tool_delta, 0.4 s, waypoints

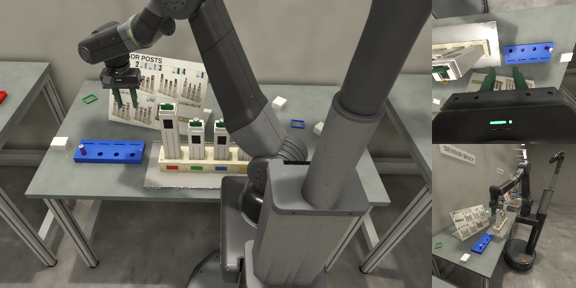R -275 639 798, 1 100 0, -100 1 1, 38. Base. Camera 926, 1 72 70, 100 -2 0

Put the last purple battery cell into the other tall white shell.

R496618602499500500500 B500500500
